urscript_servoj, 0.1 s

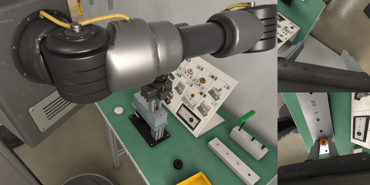R joints 89 35 -116 129 -69 -17 -65, 376 -241 995, 0 0 -100, 91 -41 0, 23. L joints 117 18 -110 81 -84 27 150, 582 188 1256, 0 0 -100, 0 100 0, 110. Torso joints 898. Base. Camera -92 -473 1554, 61 41 -68, 55 -83 0
servoj([1.5582, 0.6184, -2.0252, 2.2511, -1.2119, -0.2925, -1.1415]) # right
rq_move(202) # right
servoj([2.0454, 0.3186, -1.9146, 1.4186, -1.4612, 0.4714, 2.6185]) # left
rq_move(0) # left
set_torso([0.898])
set_base([0.000, 0.000, 0.0000])

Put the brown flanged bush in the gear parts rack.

servoj([1.5648, 0.6197, -2.0228, 2.2566, -1.2153, -0.2865, -1.1367]) # right
rq_move(255) # right
set_base([0.000, 0.000, 0.0001])
